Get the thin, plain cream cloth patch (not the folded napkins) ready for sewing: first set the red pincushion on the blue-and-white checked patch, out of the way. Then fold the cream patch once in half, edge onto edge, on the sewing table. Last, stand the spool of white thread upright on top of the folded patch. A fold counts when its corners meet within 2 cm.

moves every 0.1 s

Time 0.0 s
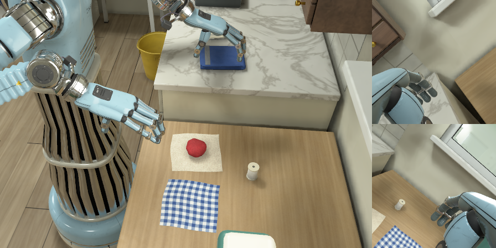C545 R467666412500600500599500490108t516523626i525655627m507655627r489656622l472656603e358640401 L525670498500600500400500510108t516477626i525345627m506345627r489344622l472344603e493630578

Rt500501500i500499500m500499500r500499500l500499501
R506504500t500508502i500488500m500488500r500488500l501493503
R515511500t500510502i500488500l500491503
R527519502500501500500t500510500i500495500m500495500r500495500l500494501
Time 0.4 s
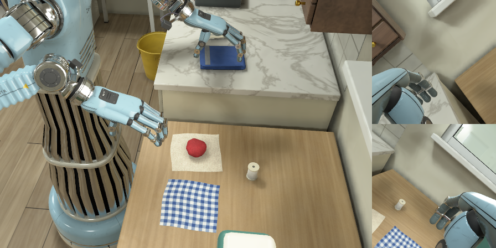C545 R472669412500600500599501490097t516531628i525644627m506644627r489645622l473647607e361639399 L525670498500600500401500510108t516477626i525345627m506345627r489344622l472344603e493630578

R536527504t500506500i500501500r500497500l500497499
R539532508500502500500t500504501i500497501m500499500r500498500
R538535512500502499500t500501498i500497500m500497500
R536536517t500503501i500496501
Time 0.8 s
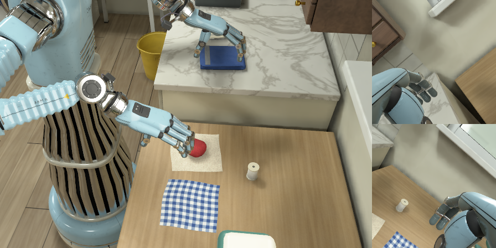C545 R486681415499600500599501487092t516535628i525643628m506644627r489643622l473645606e378637391 L525670498500600500400500510108t516477626i525345627m506345627r489344622l472344603e493630578

R532536523500502499500t500510500i500492501m500496500
R527536528t500501499i500498500m500499500e542534499
R522536533500502499500t500504499i500496500m500497500
R517536538t500495498i500505499m500501500
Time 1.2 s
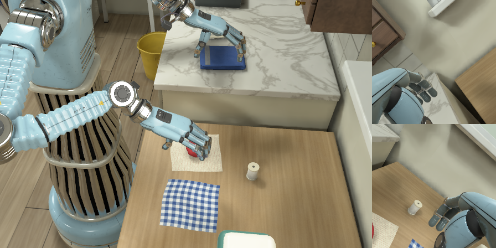C545 R499699428499600500599501484083t516540628i525637628m506640627r489643622l473645606e397650391 L525670498500600500400500510108t516477626i525345627m506345627r489344622l472344603e493630578

R513534541500501499500
R509532543500501499500t500496499
R505529544500501499500
R501524537
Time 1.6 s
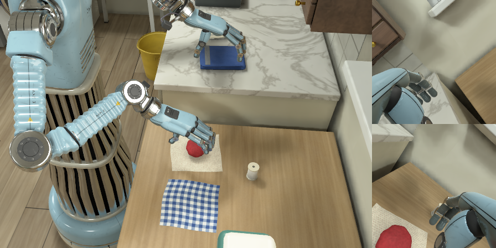C545 R503713446500600500598500482090t516536627i525642628m506642627r489643622l473645606e407672401 L525670498500600500400500510108t516477626i525345627m506345627r489344622l472344603e493630578

R499517527
R499509516501500500500
R500504507
hold
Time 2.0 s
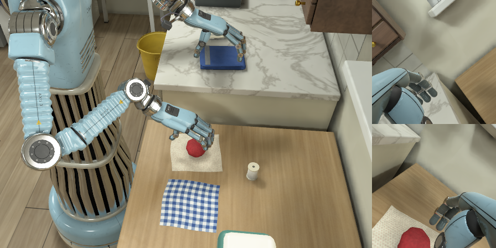C545 R503717452500600500598500482090t516535627i525642628m506642627r489643622l473645606e410680407 L525670498500600500401500510108t516477626i525345627m506345627r489344622l472344603e493630578

R500500500500500500500
hold
R504502502
R512507505
R514514507
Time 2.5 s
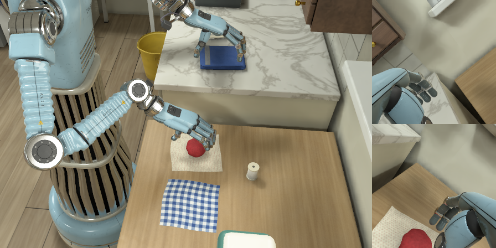C545 R505718453500600500598500482090t516535627i525642628m506642627r489643622l473645606e412681408 L525670498500600500401500510108t516477626i525345627m506345627r489344622l472344603e493630578

R511520505
R505522503e500506506
R501520501
R500513500
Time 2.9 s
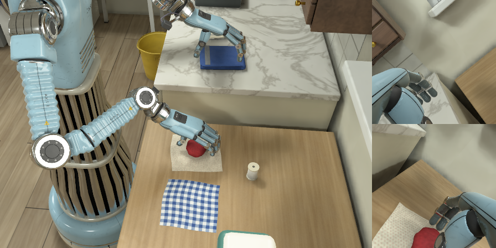C545 R508727454500600500598500482090t516535627i525642628m506642627r489643622l473645606e413684411 L525670498500600500400500510108t516477626i525345627m506345627r489344622l472344603e493630578

hold
R499501500
R499500500
Rt500501500i500499500m500499500r500499500l500499500 Lt500499500i500501500m500501500r500501500l500501501
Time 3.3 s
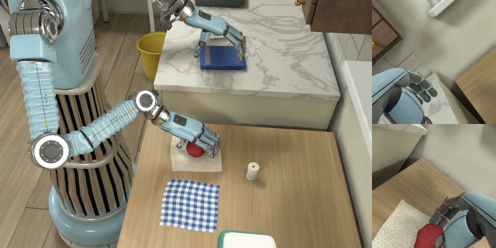C545 R508729454500600500598500482090t516535627i525642628m506642627r489643622l473645606e412685412 L525670498500600500401500510108t516477626i525345627m506345627r489344622l472344603e493630578

Rt500512501i500488500m500488500r500488500l500488500 Lt500492502i500512500m500512500r500512500l500507503
Rl500488500 Lt500490502l500509503
Rt500512501i500489500m500488500r500488500l500488500 Lt500490500i500512500m500512500r500512500l500512501
Rt500500501i500501500m500499500r500495500l500497500 Lt500488499i500512500m500512500r500512500l500511499
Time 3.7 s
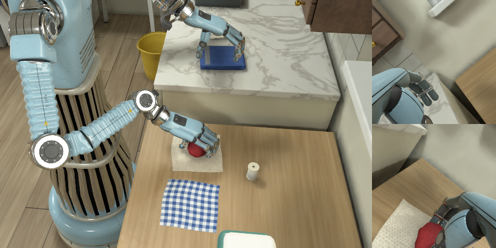C545 R508729454500600500598500482071t516545628i525632627m506633627r489631622l473632606e412685412 L525670498500600500401500510093t516467628i525358627m506357627r489357622l472355607e493630578

Rt500502500i500499500m500499500 Lt500490500i500512500m500512500r500512500l500511499
Rt500504500i500497500m500498500 Li500512500m500512500r500512500l500511499
Rt500506500i500496500 Li500512500m500512500r500512500l500512500
Lt500496498i500512500m500512500r500512500l500512500
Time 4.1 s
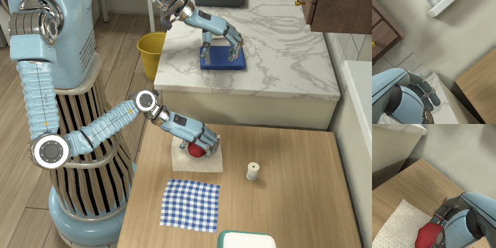C545 R508729454500600500598500482070t516546628i525632627m506633627r489628622l473631606e412685412 L525670498500600500401500510068t516458628i525374627m506374627r489373622l472372606e493630578

Rt500506501i499494501m500495500r500498500l500498500 Lt500496499i500512500m500512500r500512500l500511500
Lt500489500i500505500m500505500r500505500l500505500
Rt500505500i500494500 Lt500488500i500504500m500504500r500504500l500503500
Rl500499500 Lt500488500
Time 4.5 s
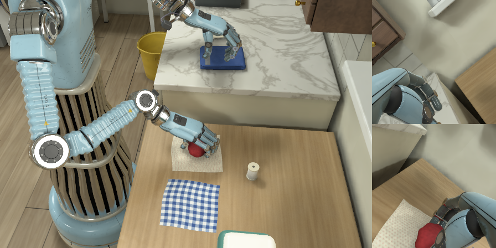C545 R508729454500600500598500482066t516548629i524630628m506631628r489627622l473630606e412685412 L525670498500600500401500510050t516450628i525384627m506384627r489383622l472381606e493630578

Rr500499500 Lt500488499
Rt500506500m500496499r500498500l500498500 Lt500499500i500502500m500502500
Lt500499500i500503500
Ri499494500m500495500r500498500 Lt500499500i500501500m500501500
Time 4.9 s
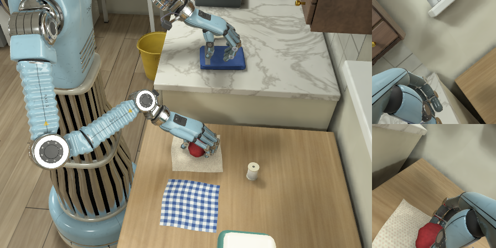C545 R508729454500600500598500482064t516549628i525629628m506630627r489626622l473628606e412685412 L525670498500600500401500510037t516441628i525388627m506387627r489385622l472382606e493630578

Lt500495500i500501500
Lt500496499i500498500m500499500
Lt500499500i500499500m500500499
Lt500499500i500498500m500499500
Rt500506500i500495500m500496499r500499500l500498500 Li500499500
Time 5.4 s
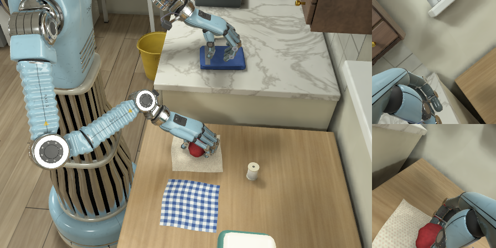C545 R508729454500600500598500482062t516550628i524628628m506629628r489625622l473628606e412685412 L525670498500600500401500510034t516437627i525386627m506386627r489385622l472382606e493630578

hold
hold
hold
hold
hold
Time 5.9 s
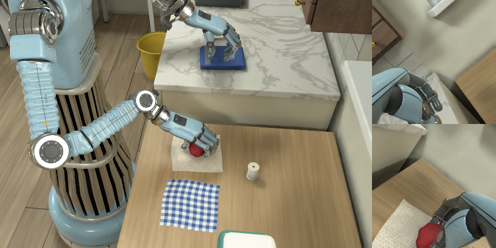C545 R508729454500600500598500482061t516551628i525628627m506629627r489625622l473626606e412685412 L525670498500600500401500510034t516436627i525386627m506386627r489385622l472382606e493630578

R500492499
R500480496
R499473485 L494501496500501500500
R497473469 L485502490500503500500
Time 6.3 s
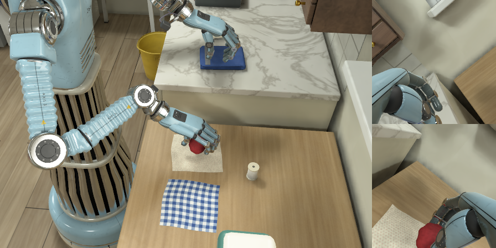C545 R508720450500600500598500482060t516551628i525627627m506629627r489625622l473626606e412681408 L524671497500600500401500511034t516436627i525386627m506386627r489385622l472382606e493630577

R495480456 L473505482500505500500
R495491448e478463472 L464507476500507500500
R495498445e476462476 L460511473500508500500
R495499445e477464481 L460514472500508500500
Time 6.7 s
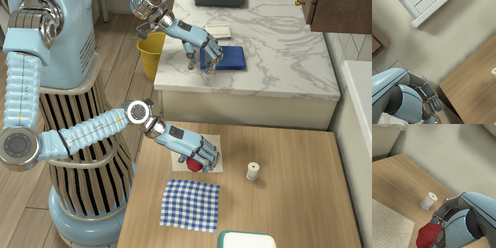C545 R506717427500600500598500482060t516551628i525627627m506629627r489625622l473626606e403666397 L508675486500600500402500522034t516436627i525386627m506386627r489385622l472382606e494633569

R494502447e480468485 L462520474500506500500
R495507449e485473489 L465525476
R496511458 L473524481500501501500
R497512470 L482519488
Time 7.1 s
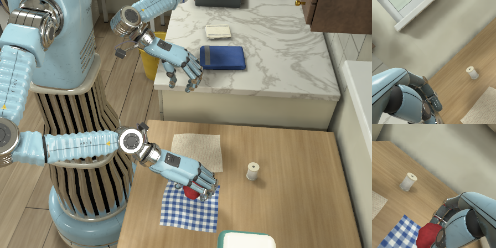C545 R504720407500600501598500482060t516551628i525627627m506629627r489625622l473626606e397654392 L495685477500600500403500526034t516436627i525386627m506386627r489385622l472382606e493640555

R498509484 L490512495
hold
L499500500
hold
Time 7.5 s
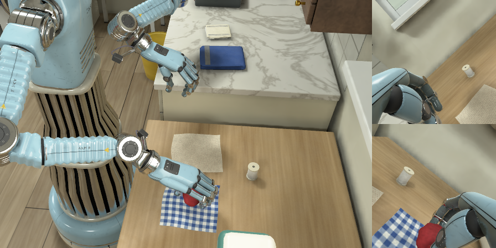C545 R503722404500600500598500482060t516551628i525627627m506629627r489625622l473626606e396653392 L493687476500600500403500525034t516436627i525386627m506386627r489385622l472382606e492643552

hold
R500505500
R500512500
R500515501
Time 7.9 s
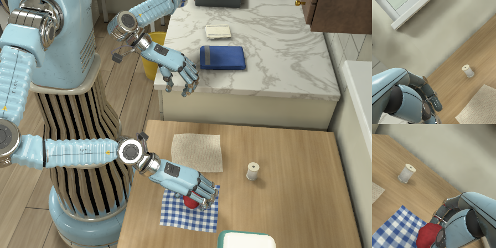C545 R504725404500600500598500482060t516551628i525627627m506629627r489625622l473626606e396656393 L493687476500600500403500526034t516436627i525386627m506386627r489385622l472382606e492643552

R500513501
R500508500
hold
hold
hold
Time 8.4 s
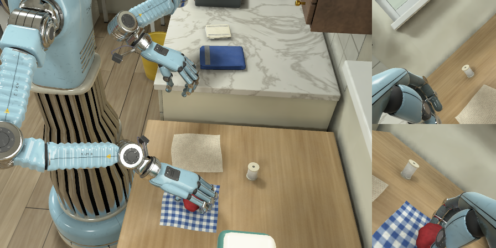C545 R504728404500600500598500482060t516551628i525627627m506629627r489625622l473626606e396659394 L493687476500600500403500526034t516436627i525386627m506386627r489385622l472382606e492643552

hold
Rt499503500i500497500m500497500r500499500
Rt500501500i500499500m500499500
Rt500499500i500501500m500501500r500501500l500501500
Rt500496500i500504500m500504500r500504500l500504500
Rt500494500i500505500m500505500r500507500l500506500
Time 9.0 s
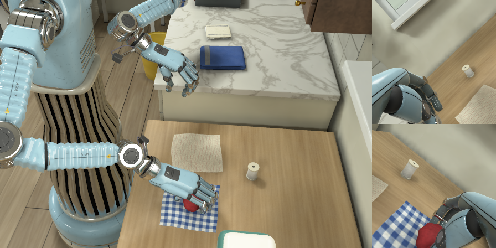C545 R504728404500600500598500482065t516549628i525630628m506631627r489626622l473627606e396659394 L493687476500600500403500526034t516436627i525386627m506386627r489385622l472382606e492643552

Rt500490500i500509500m500509500r500512500l501509500
Rt500493499i500506500m500505500
Rl500504500
Rl499505500
hold
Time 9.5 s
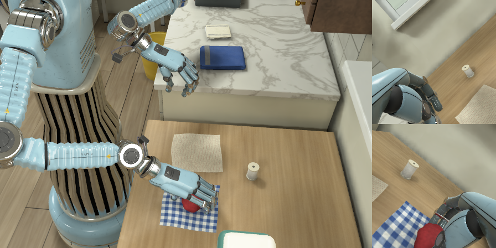C545 R504728404500600500598500482080t516541627i525637628m506638627r489638622l472639606e396659394 L493687476500600500403500526034t516436627i525386627m506386627r489385622l472382606e492643552

hold
hold
R500498500
R500491500
R500484501
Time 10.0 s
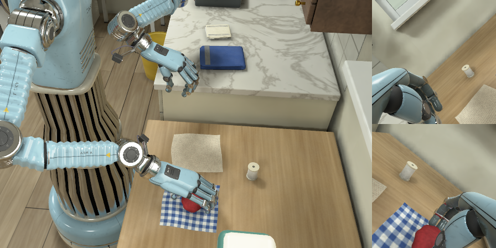C545 R504727404500600500598500482080t516541627i525637628m506638627r489638622l472641606e396658393 L493687476500600500403500526034t516436627i525386627m506386627r489385622l472382606e492643552

R500478503
R500476504
R501482508
R502490510
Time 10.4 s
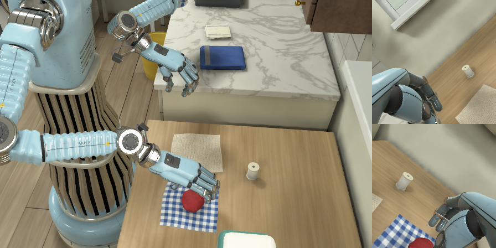C545 R504718407500600500598500482080t516541627i525637628m506638627r489638622l472641606e396652391 L493687476500600500403500526034t516436627i525386627m506386627r489385622l472382606e492643552

hold
R500498502
hold
hold
R501501504500498500500t500507501i500493500m500493500r500493500l500493500 L505504499
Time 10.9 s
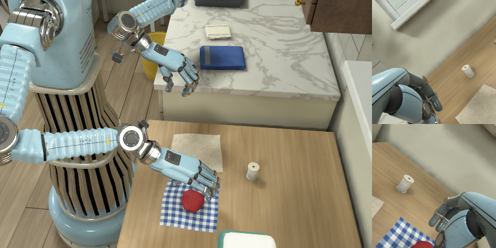C545 R504717408500600500598500482080t516541627i525637628m506638627r489638622l472641606e397652391 L493687476500600500403500526034t516436627i525386627m506386627r489385622l472382606e492643552

R502501509500495500500t500512500i500488500m500488500r500488500l500488500 L510508497
R503501514500493500500t500512500i500488500m500488500r500488500l500488500 L514512495500501500500e500500503
R504501517500491500500t500511500i500488500m500488500r500488500l500488500 L517516494
R504501519500489500500t500512499i500488500m500488500r500488500l500489500 L521519493
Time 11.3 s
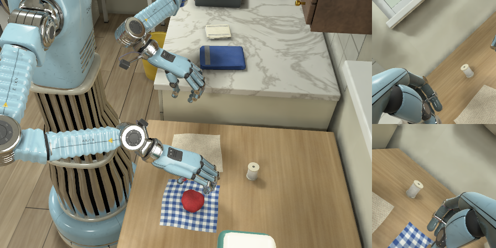C545 R505717412500600500599500490055t516553628i525625628m506625627r489625622l472627606e399652391 L498691474500600500404500527034t516436627i525386627m506386627r489385622l472382606e492643553

R505501520500488499500t500502500i500499500m500499500r500495500l500496500 L522523492
R504502520500488500500t500504500i500499500m500499500r500496500l500497500 L519526493500501500500
R503502518500488500500t500501500i500499500m500499500 L516528494e497511500
R503502516501488500500t500504500i500495500 L512531496e496513499
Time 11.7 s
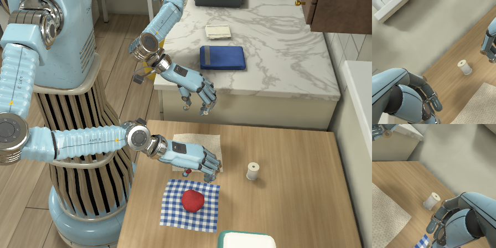C545 R507718421500600499600500508042t516560628i525619628m506619627r489616622l472619606e403649390 L507701471499600501404499527034t516436627i525386627m506386627r489385622l472382606e491648554

R503503515501488500500t500505499i500495499m500497499 L509533497499500499500e495516499
R504505519500491500500t500499500i500499500m500499500 L506533498e494517499
R505508523500495500500t500502500i500498500m500498500 L504532499e493517499
R505510524t500501500i500499500m500499500 L502529499e494515498
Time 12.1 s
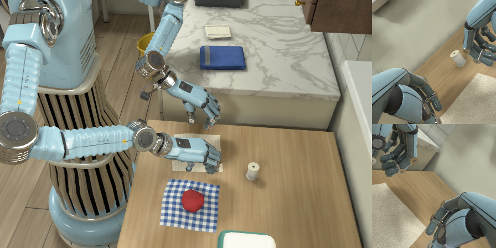C545 R509721430500600500597500523036t516563627i525614627m506616627r489615622l472618606e408650391 L511717469500600501404500527034t516436627i525386627m506386627r489385622l472382606e489655553

R504512521t500504500i500497500m500499500 L502524499
R503511516t500506499i500496500m500499500 L502518499
R502508511t500499499i500501500 L501512500
R501504506t500497500i500503500 L500506501
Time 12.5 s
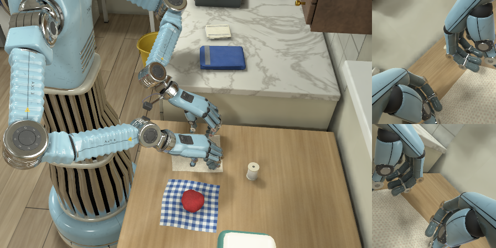C545 R511725436500600500597500524029t516568627i525611627m506615627r489615622l472618606e410659394 L512725469500600500404500527034t516436627i525386627m506386627r489385622l472382606e487659552

hold
hold
hold
R499507500 L500507500
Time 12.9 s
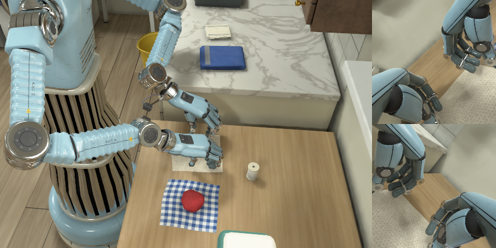C545 R511726437500600500597500524034t516564627i525614627m506614627r489615622l472618606e410659394 L512726469500600500404500527034t516436627i525386627m506386627r489385622l472382606e487659552

R499514500 L500513500
R500514501 L500514500
R500510500 L500510500
R500505500
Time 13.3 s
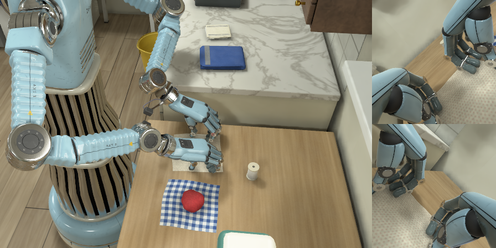C545 R511731437500600500597500524034t516564627i525614627m506614627r489615622l472618606e410663395 L512731469501600500404501527034t516436627i525386627m506386627r489385622l472382606e485662551

R499504500500500500500 L499505501i500501501m500501500r500506500l500506500
Lt500498500i500503500
Lt500496499i500503500m500502500
Rt500504499i500495500m500495500r500495500l500495500 Lt500495499i500504500
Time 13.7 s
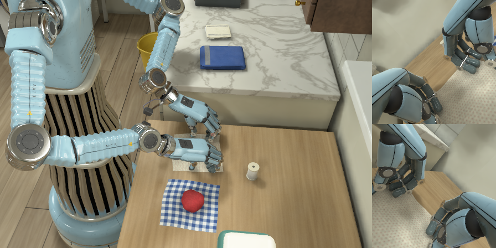C545 R511731437501600500597499524034t516564627i525614627m506614627r489615622l472618606e410663396 L512731469501600500404501527030t516434627i525388627m506387627r489391622l472388606e485662551

L499504501t501488498i499509499m500507499r500505500l500505500
R500503500t500505499m500495500r500495500l500495500 L499502501t501486498i499511499m500507499
Rt500504502i500495501m500495501r500495500l500495500 Lt501488497i499510499m500507499r500504500l500504500
Rt500504500m500495500r500495500l500495500 L500501500t500492498i500507500m500505500r500503500l500503500
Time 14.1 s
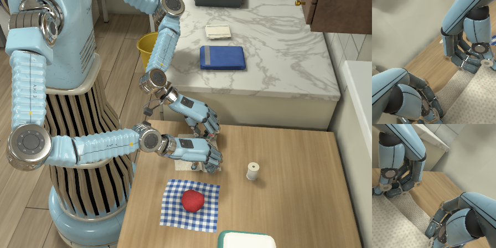C545 R511731438501600500597499524023t516569627i525608627m506608627r489609622l472612606e410663396 L512731469500600500404500527008t517421625i524398626m506394626r489395622l472393606e485663552

Rt500505499i500495500m500495500r500495500l500495500 L500501500t500495500m500504500r500503500l500503500
Ri500495500m500495500r500495500l500495500 Lt500498498i500503500m500503500r500504500l500503500
Ri500495500m500495500r500495500l500495500 Lt500495497i499508499m500507500r500508500l500508500
Ri500495500m500495500r500495500l501495500 Lt500494497m500507500
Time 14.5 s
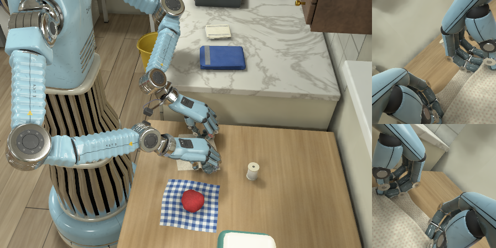C545 R511731438500600500597500524010t516575626i525601627m506601627r489602623l472604606e410663395 L512731469500600500404500527000t517414623i524405625m506402626r489403623l472400606e485663551

Rt500505499i500495500m500495500r500495500l501494500 Lt500496498r500505500
R500503500t500505500i500495500m500495500r500495500l500495500
Ri500495500m500495500r500495500l500495500 L500501499t501496499
Ri500495500m500495500r500495500l500495500
